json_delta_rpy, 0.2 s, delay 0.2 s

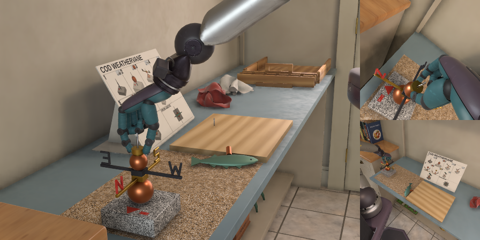R 654 167 964, 4 8 -100, 94 -34 1, 11, tips 16 30 125, 16 65 125, 7 45 69, -10 41 62, -21 40 56. Base. Camera 557 988 1257, 1 -96 -28, -100 0 -3

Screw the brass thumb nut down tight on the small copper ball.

{"arm": {"grip": 0.19, "thumb": {"thumb_x": -3.4, "thumb_y": -2.3, "thumb_z": 0.6}, "index": {"index_x": 0.9, "index_y": 2.1, "index_z": 0.2}}}
